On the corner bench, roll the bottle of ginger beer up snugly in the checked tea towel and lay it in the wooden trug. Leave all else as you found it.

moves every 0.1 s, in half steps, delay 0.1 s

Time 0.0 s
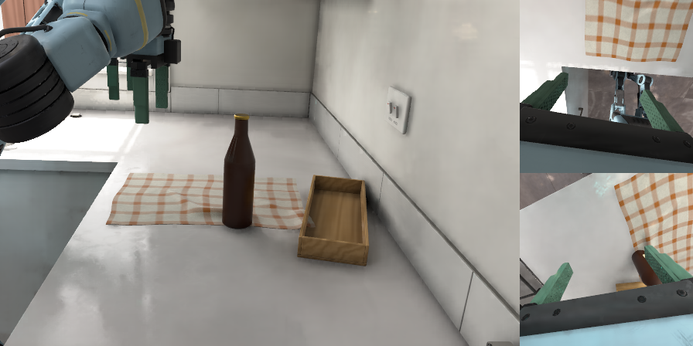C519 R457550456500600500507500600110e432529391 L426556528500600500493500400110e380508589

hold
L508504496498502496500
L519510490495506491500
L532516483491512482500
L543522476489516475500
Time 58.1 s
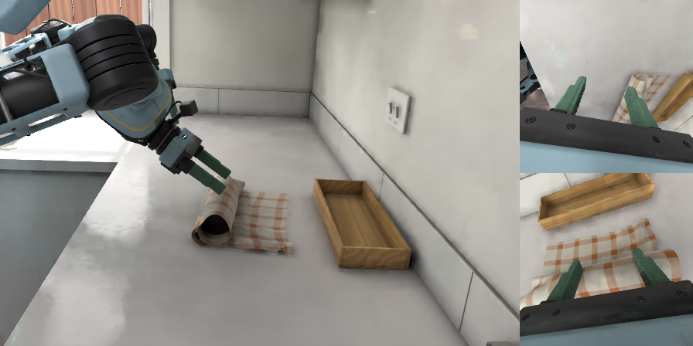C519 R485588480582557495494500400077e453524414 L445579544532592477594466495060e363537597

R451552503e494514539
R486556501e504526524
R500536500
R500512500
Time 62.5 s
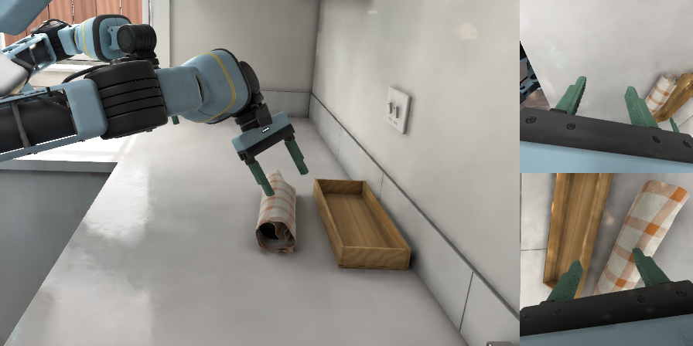C519 R519587480551584484423537448077e456537420 L445579544532592477594466495060e363537597

R486502507522530511500
R486500507522528511500
R486502504522528511500
R486502507522528511500
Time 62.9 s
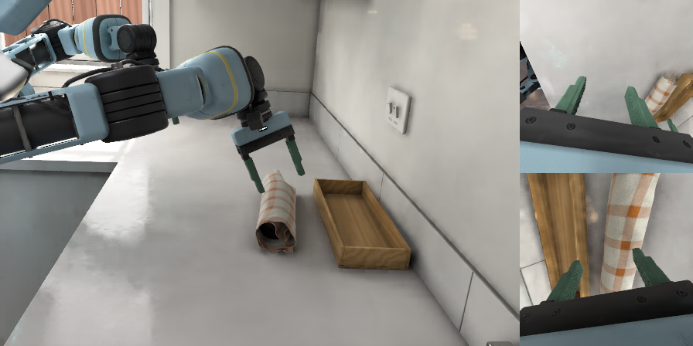C519 R515588482540591489410537476077e456539420 L445579544532592477594466495060e363537597

R486500507521528509500
R489500507518522507500
R492500504513516506500
R496500502507510504500
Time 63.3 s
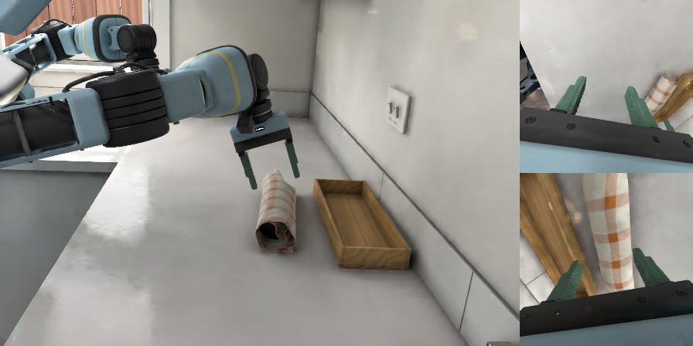C519 R512588483532595496405532501077e457539418 L445579544532592477594466495060e363537597

hold
hold
R502522501
R506544499
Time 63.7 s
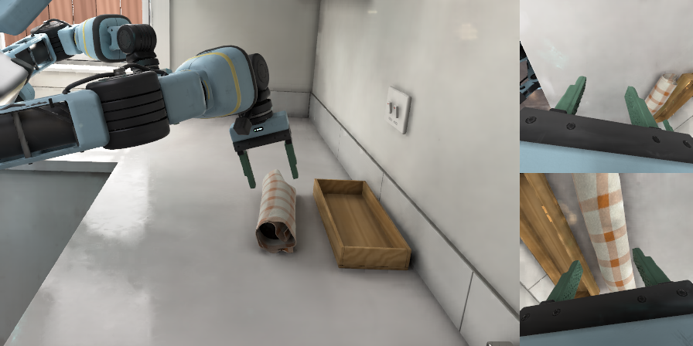C519 R512588484531595498405531506077e457540417 L445579544532592477594466495060e363537597

R511556499
R514554499
R514548499
R514540499
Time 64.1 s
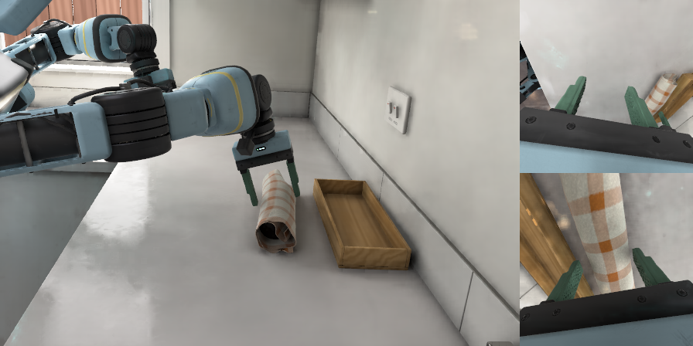C519 R514599484531595498405531506077e458545418 L445579544532592477594466495060e363537597

R508524499
hold
hold
R500498500500500500460
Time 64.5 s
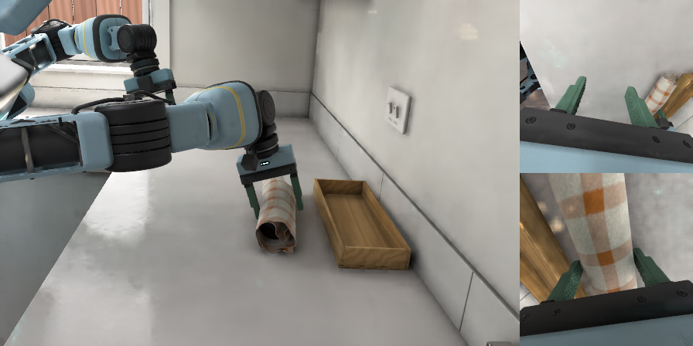C519 R516604483531595498405531506077e458549419 L445579544532592477594466495060e363537597

R502500501500500500460
R502500501500500500460
R500500500500500500490
R500500500500500500490
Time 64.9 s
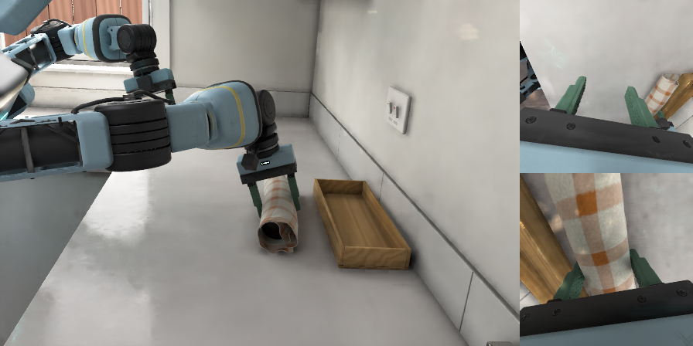C519 R516604483531595498405531506064e458549419 L445579544532592477594466495060e363537597

R500500500500500500490
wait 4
R500474500500496500500
R501446498497492500500
R503416497494486501500
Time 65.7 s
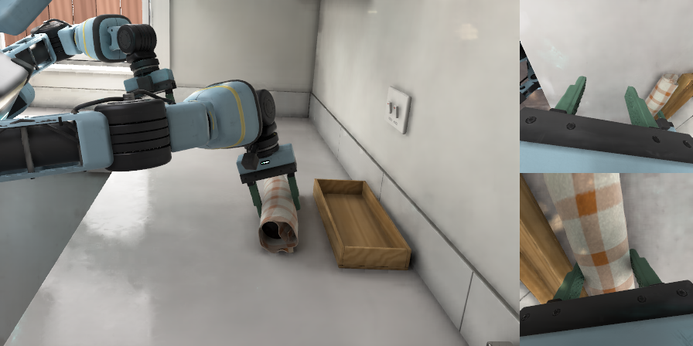C519 R516603483530595498405530505064e458548419 L445579544532592477594466495060e363537597

R500402497494478501500
R497422497492470501500
R497452497490466500500
R498476499490464502500
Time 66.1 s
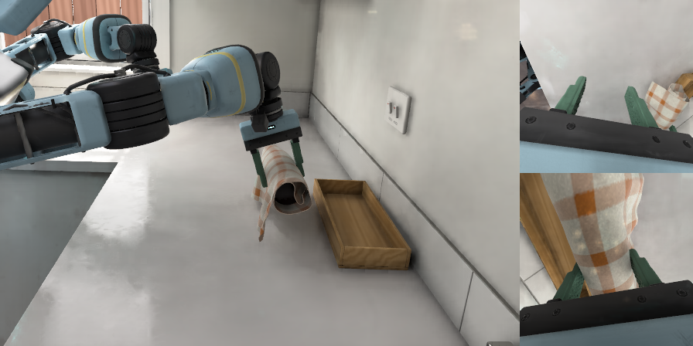C519 R516585483530595498405529488064e456540420 L445579544532592477594466495060e363537597

R500484497490464502500
R498490499490464502500
R497492497492464501500
R497494497492464501500
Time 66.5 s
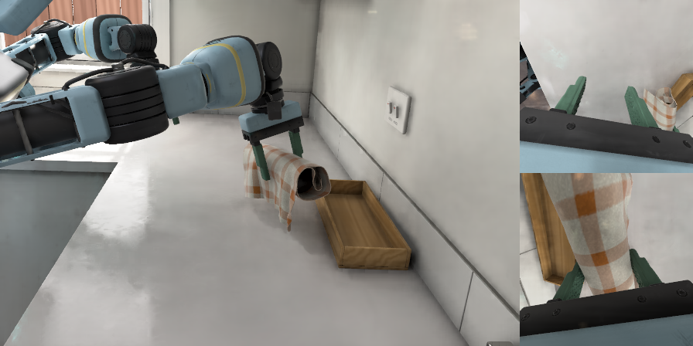C519 R516582482529596499411526463064e456538420 L445579544532592477594466495060e363537597

R498494499490466502500
R498494499490466502500
R496494499489464501500
R497494497489464501500
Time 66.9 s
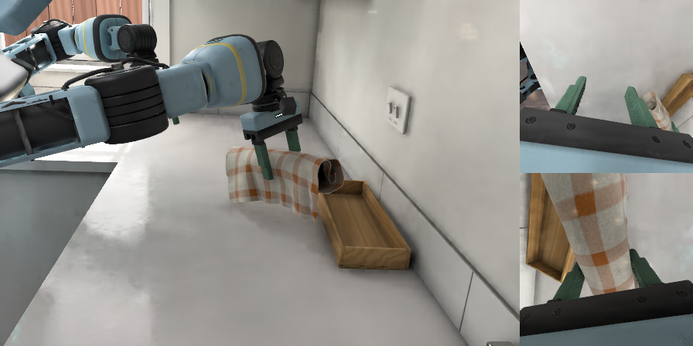C519 R516582482527596500426521436064e456538420 L445579544532592477594466495060e363537597

R498494499490464502500
R498494499492464501500
R497494497492464501500
R497492497490466502500
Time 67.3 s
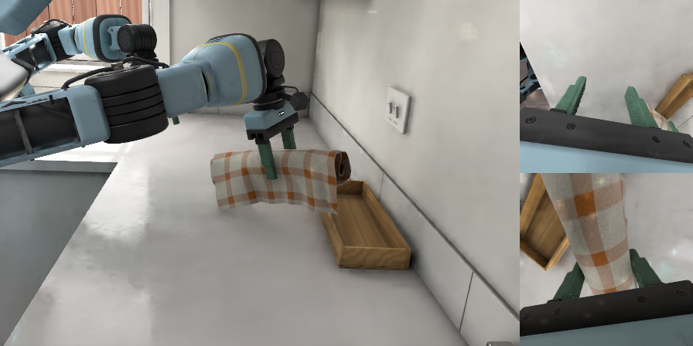C519 R515581482526597500444515419064e456538420 L445579544532592477594466495060e363537597

R497492497490464502500
R497494497490464502500
R498496496490464502500
R498496499492464501500
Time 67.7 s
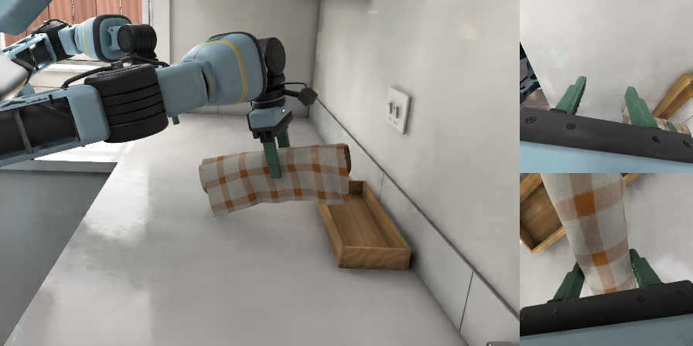C519 R515581481524597499471506404064e456538420 L445579544532592477594466495060e363537597

R500496497490466500500
R500494497490466500500
R501494498492464501500
R501494498492464501500
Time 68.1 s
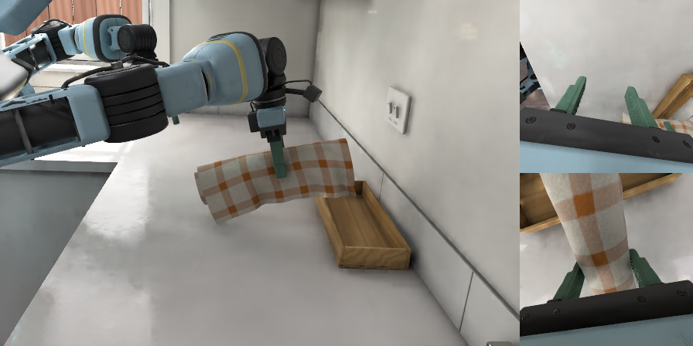C519 R515580481524597499498499400064e456538420 L445579544532592477594466495060e363537597

R501496498492464501500
R501496498490464500500
R501496498491464498500
R501496498493464499500
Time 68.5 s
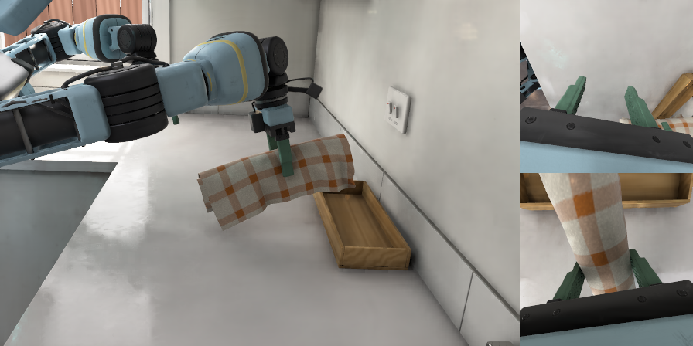C519 R515580480523597499523493403064e456538421 L445579544532592477594466495060e363537597

R501496498492464501500
R501498498492464501500
R501498498493464499500
R501496498493464499500
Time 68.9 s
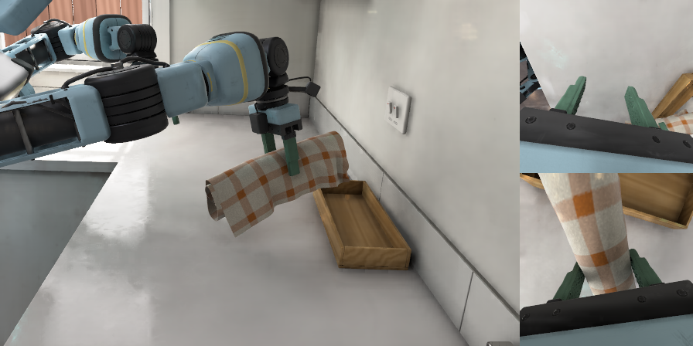C519 R516580480524597499552486415064e456538420 L445579544532592477594466495060e363537597

R501496498490464500500
R501496498490464500500
R501496498493464499500
R500496497493464499500
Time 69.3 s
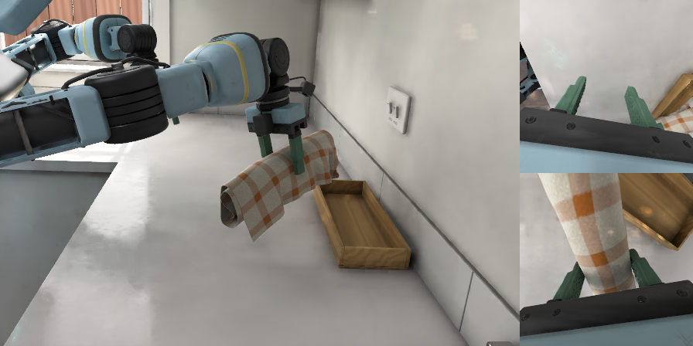C519 R516581480524597499573481434064e456538420 L445579544532592477594466495060e363537597

R500496497492464501500
R501496498492464501500
R502496501493464499500
R503496500491464498500
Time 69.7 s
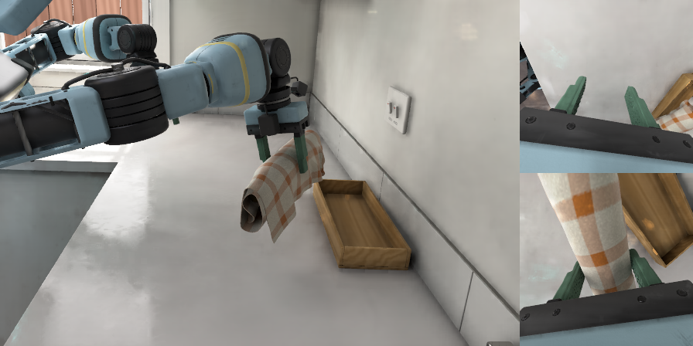C519 R517581479524597500588478458064e456538419 L445579544532592477594466495060e363537597

R501496498490464500500
R501496498492464501500
R501496498493464499500
R501496498493470499500
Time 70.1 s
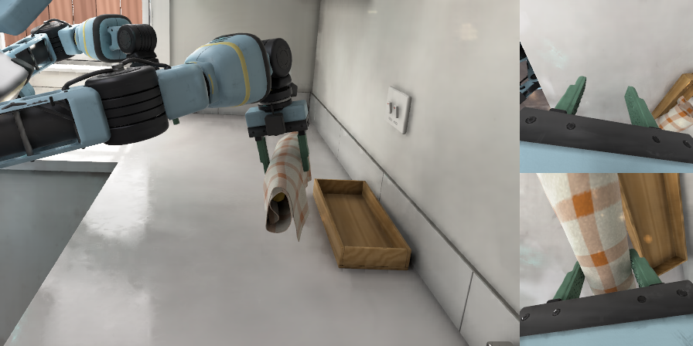C519 R517581479525597500595476482064e456539420 L445579544532592477594466495060e363537597

R500496500496480499500
R500496500497490500500
R498496499
hold
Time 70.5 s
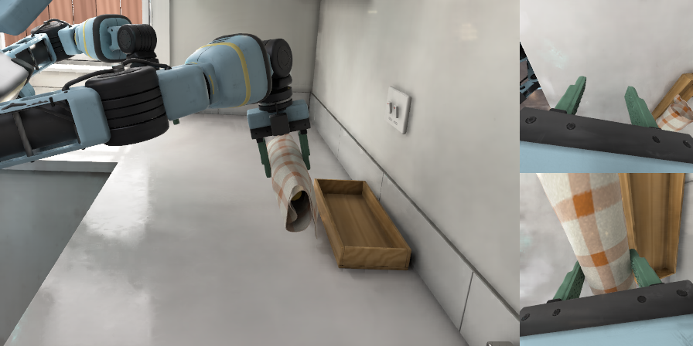C519 R518581479525597501597475502064e456539419 L445579544532592477594466495060e363537597

hold
hold
hold
hold
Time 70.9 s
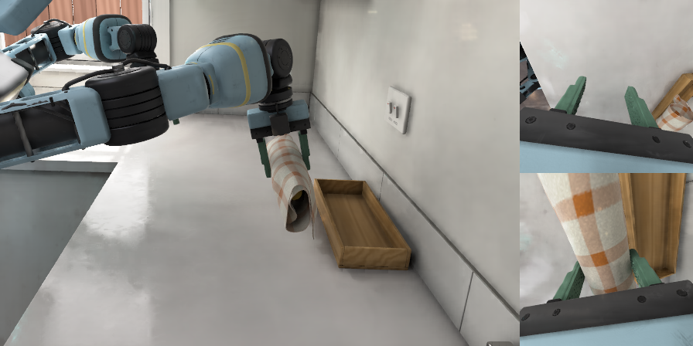C519 R518581479524597501597476502064e456539419 L445579544532592477594466495060e363537597

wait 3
R498496499
R498496493 B500501501
R499494486 B501502504
R498494477500502500500 B502502506
R497496472500504500500e505488463 B503503508
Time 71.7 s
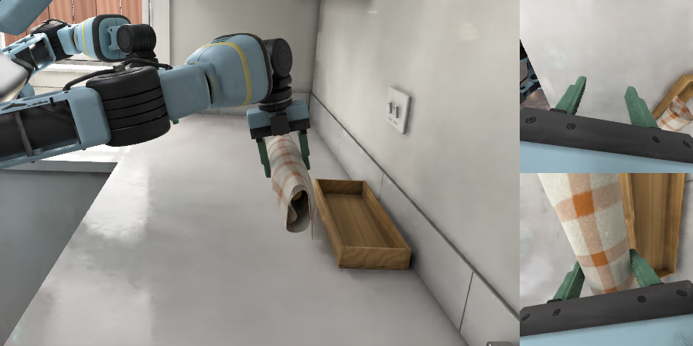C519 R518581478525597501597475503064e457538418 L445579545532592477594466495060e362537598

R498498465500504500500 B503504511
R497496459500506500500 B504505513
R495496452500506500500 B505506515
R499496445500506500500 B505507516
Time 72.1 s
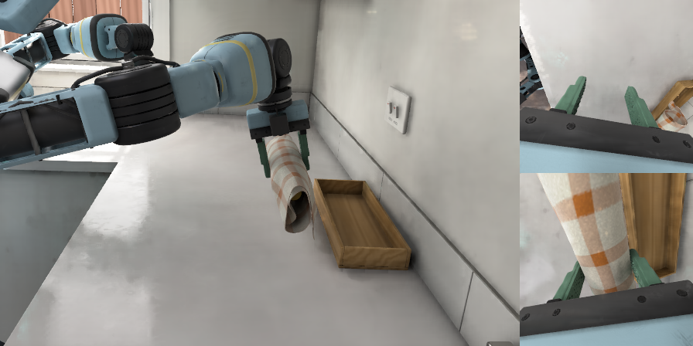C519 R518580478525597501597475502064e461537415 L442579551533592478594466499060e358537600

R498496439500508500500 B505508518
R496496435500508500500 B506508519
R493494432500508500500 B506508521
R496496429500508500500 B506509522
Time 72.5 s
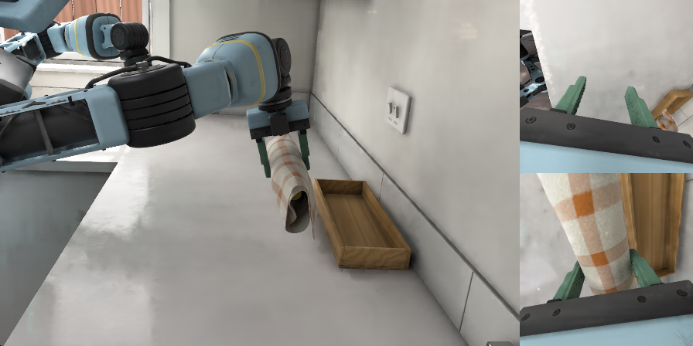C519 R518581478525597501597475503064e467536411 L438579560534592480594466504060e352537604

R497496425500510500500 B507509522
R495496424499510502500 B507509522
R495496424499508502500 B507509523
R495496424500510500500 B507510524
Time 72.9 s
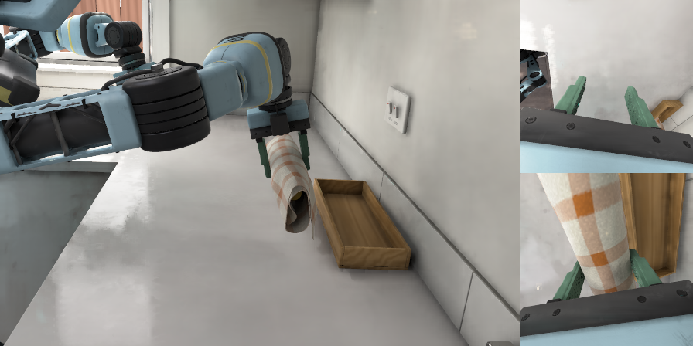C519 R518581478524597501597476502064e472536408 L432579571535592483593466511060e343537609

R494496425500510500500 B507510523
R496496427500508500500e488496433 B507509522
R497496428500508500500 B507509522
R496496429500508500500 B506509521
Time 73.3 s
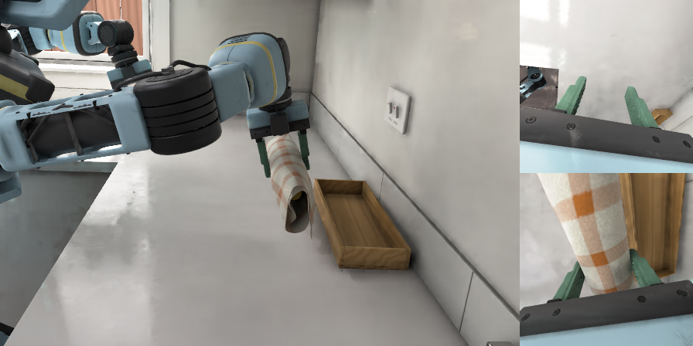C519 R518580478525597501597475503064e475537407 L426579582537592485592466517060e334537613

R495496434498508499500 B506508520
R495494439498508499500 B506507518
R496496445499508502500 B505507517
R498498452499506502500 B504506515
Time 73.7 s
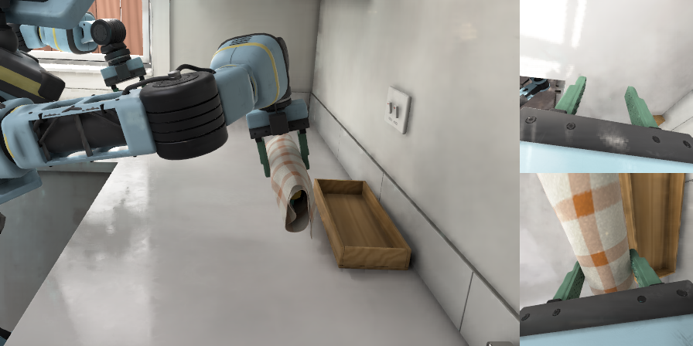C519 R518580478525597501597475502064e478538406 L419579590537592487591466523060e326537616

R497496456500504500500 B504505513
R498496462500504500500 B504505511
R500496469500504500500 B503504510
R498496480 B502503507
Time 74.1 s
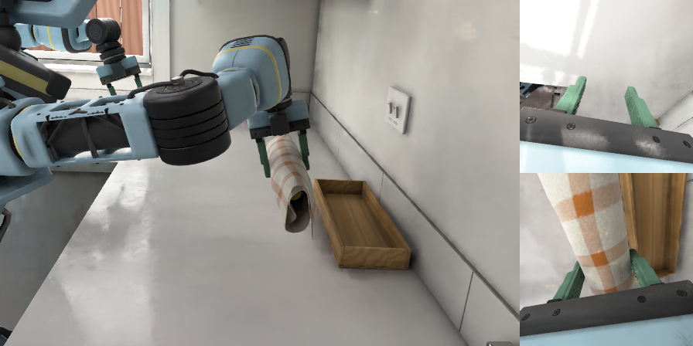C519 R518581478524597501597476503064e479539406 L415579596538592489590466526060e320537618

R499494486500502500500 B501502504
R499496492 B501501502
hold
hold
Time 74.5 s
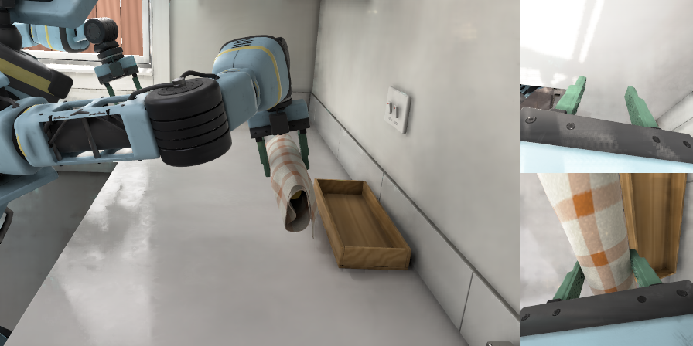C519 R517581479524597501597476503064e479540407 L414579597538592489590466527060e318537619

hold
R497494500501500498500
hold
hold
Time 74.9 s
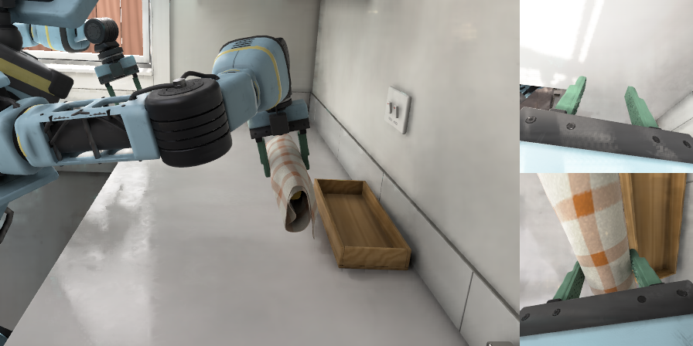C519 R517581479525597501597475503064e479540407 L414579597538592489590466527060e318537619

hold
hold
hold
hold
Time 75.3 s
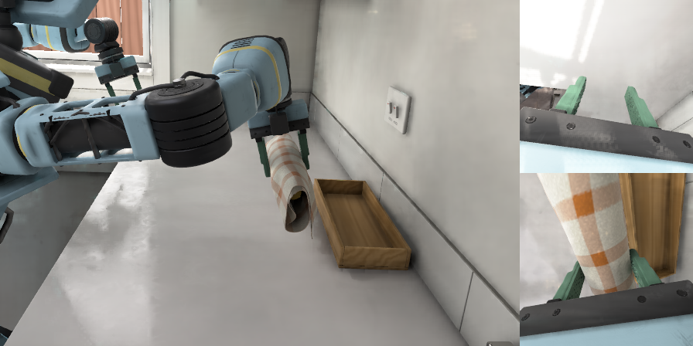C519 R517580479525597501597475503064e479540406 L414579597538592489590466527060e318537619

R502496501
R519500508499500502500
R540504517500500503500
R562510525501500506500
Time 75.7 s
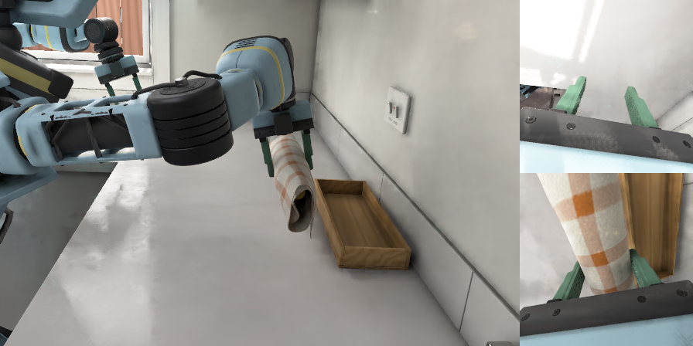C519 R520581480524597501597476503064e480540408 L414579597538592489590466527060e318537619

R580518529499500507500
R582532520499500507500
R579544511501500506500
R576546503501500506500
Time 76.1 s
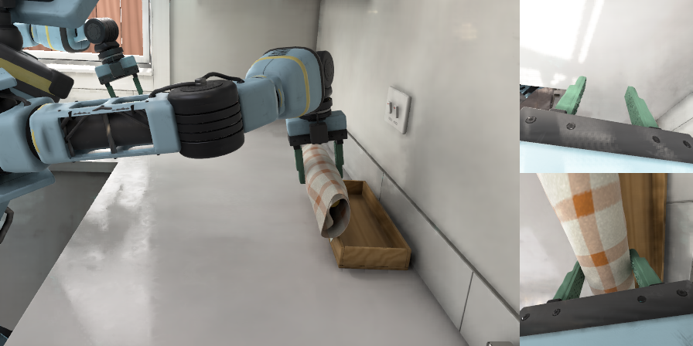C519 R537587485518598500598482503064e483542421 L414579597538592489590466527060e318537619

R570540500501500506500
R561530501
R548524501
R526524500
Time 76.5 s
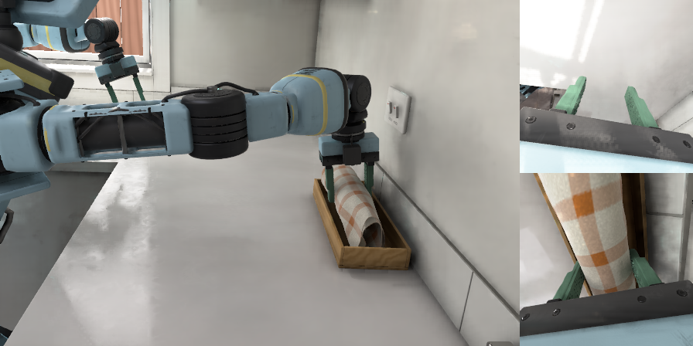C519 R551596486514599501599486502064e485547435 L414579597538592489590466527060e318537619

R508524499
R503518500499500494500
R503510500500500487500
R503502500501500483500
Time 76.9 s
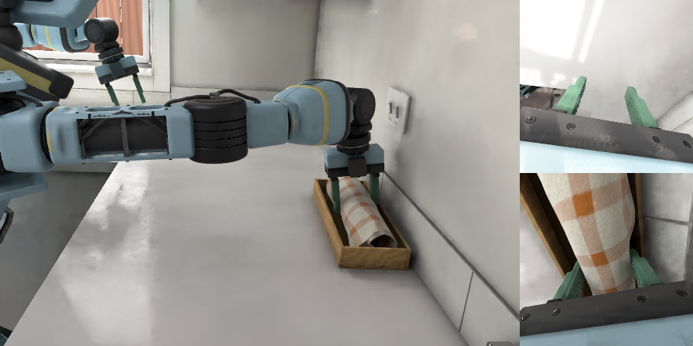C519 R555602486518598500598482503064e485550438 L414579597538592489590466527060e318537619

R501496498501500486500
R500494500502500491500
hold
hold
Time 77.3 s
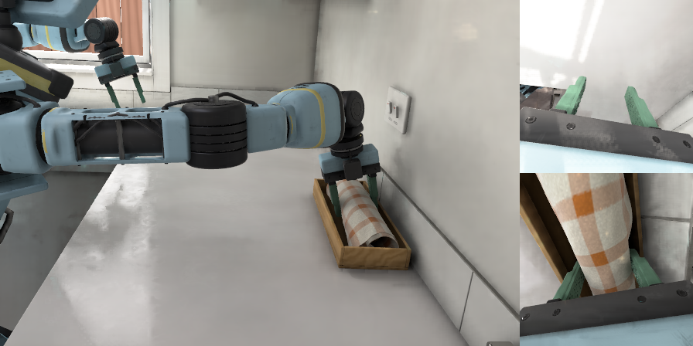C519 R555602486526596501596473502064e485550432 L414579597538592489590466527060e318537619

hold
hold
hold
R499496502
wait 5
R500498500500500500514
R500498500500500500513
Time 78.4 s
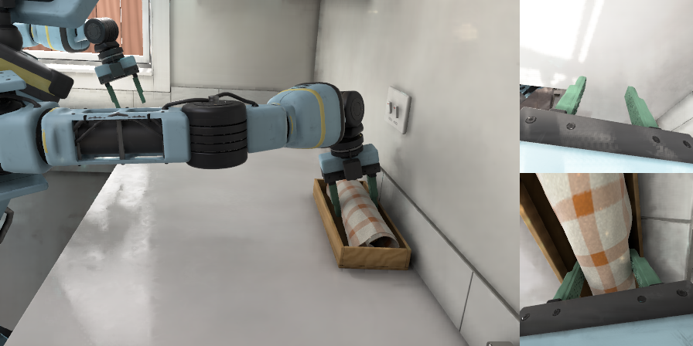C519 R555603486526596501596474502064e485550432 L414579597538592489590466527060e318537619

hold
hold
R498500499
R496484499
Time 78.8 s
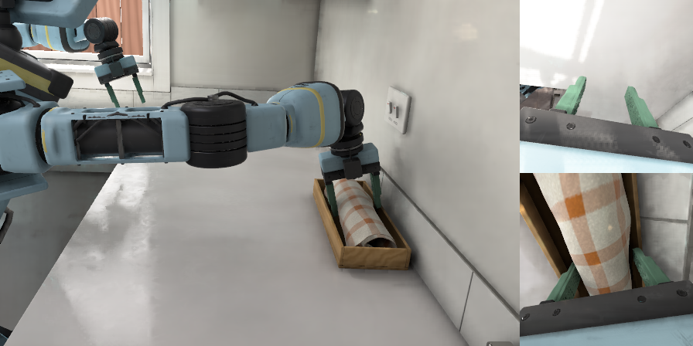C519 R555602486526596501596474502077e485550432 L414579597538592489590466527060e318537619

R490462500
R480436499500500500505e497464487
R471418497500500500533e492456481
R456418490e491460467
